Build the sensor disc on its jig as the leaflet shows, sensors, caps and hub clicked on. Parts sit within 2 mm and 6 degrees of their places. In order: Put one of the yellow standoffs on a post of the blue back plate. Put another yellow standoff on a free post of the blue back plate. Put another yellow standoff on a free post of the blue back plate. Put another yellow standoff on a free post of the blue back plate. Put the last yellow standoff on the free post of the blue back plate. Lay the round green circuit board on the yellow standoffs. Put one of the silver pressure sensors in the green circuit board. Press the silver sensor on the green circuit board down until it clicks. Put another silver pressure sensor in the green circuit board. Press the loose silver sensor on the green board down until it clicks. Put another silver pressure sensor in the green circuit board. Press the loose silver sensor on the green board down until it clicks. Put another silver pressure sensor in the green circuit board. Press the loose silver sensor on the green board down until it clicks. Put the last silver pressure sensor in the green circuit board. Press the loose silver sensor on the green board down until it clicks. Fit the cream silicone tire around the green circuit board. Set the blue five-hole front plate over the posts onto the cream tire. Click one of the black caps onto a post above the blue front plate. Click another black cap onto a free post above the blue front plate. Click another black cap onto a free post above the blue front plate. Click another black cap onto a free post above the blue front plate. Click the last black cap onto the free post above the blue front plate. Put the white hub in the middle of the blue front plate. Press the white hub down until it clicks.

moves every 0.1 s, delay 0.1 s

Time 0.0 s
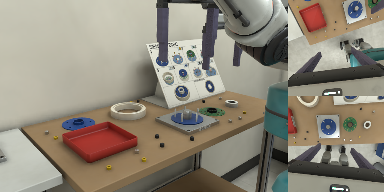C516 R566543484500600500588500548128e632493515 L526525419500600500588500548128e509468347

hold
B500500506
B500500521
B500500538
R499500499 B500500550
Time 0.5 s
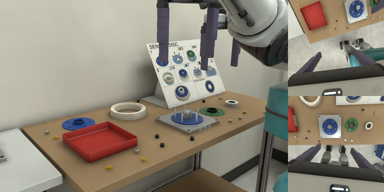C516 R563543482500600500586500552128e629493515 L526525415500600500586500552128e510468344

L500500499 B500500551
L500500499 B500500543
B500500526
B504500509
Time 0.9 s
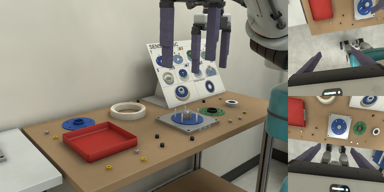C516 R553543473500600500578500563128e614493516 L526525402500600500578500563128e521469329

R501500501 L500500502 B515500499
B529500498
B539500499
B537500500
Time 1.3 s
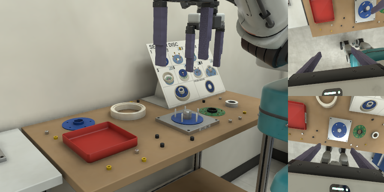C516 R548543479500600500577500563128e608492520 L521525408500600500577500563128e518468332

B525500500
hold
hold
hold
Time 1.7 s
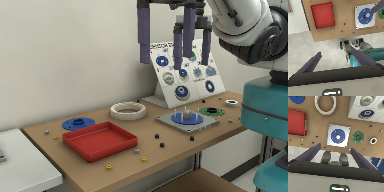C516 R541543486500600500577500563128e601493529 L514525416500600500577500563128e510468342

L500500500
hold
hold
hold
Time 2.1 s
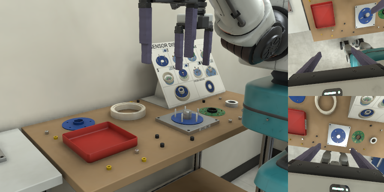C516 R542543486500600500577500563128e601493529 L515525415500600500577500563128e511468341

R505503503e506495503
R511508506500500500460e514493508
R521514511500500500460e521500514
R530520516500500500460e529509520
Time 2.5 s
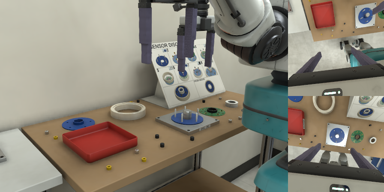C516 R545545488500600500577500563128e604491530 L515525415500600500577500563128e511468341

R536524519
R538525520500500499460
R539526520500500499460
R539526520500500499460
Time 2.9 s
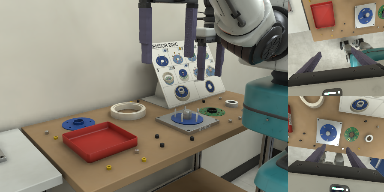C516 R561556496500600500577500564088e619496539 L515525415500600500577500563128e511469341

R539526520500500499460
R538526521500500499463
R538526521
R539525520
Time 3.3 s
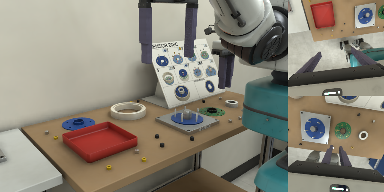C516 R576566503500600500577500564027e639504545 L515525415500600500577500563128e511469341

R538524520e550510499
R537522519e550506496
R536519518
R533516517
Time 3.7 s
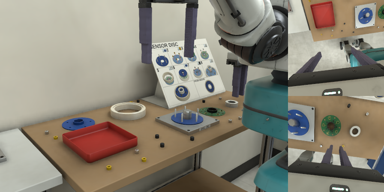C516 R595578513500600500577500564028e661509544 L515525415500600500577500563128e511468341

R522514512
R510513506
R503508502
R501503501
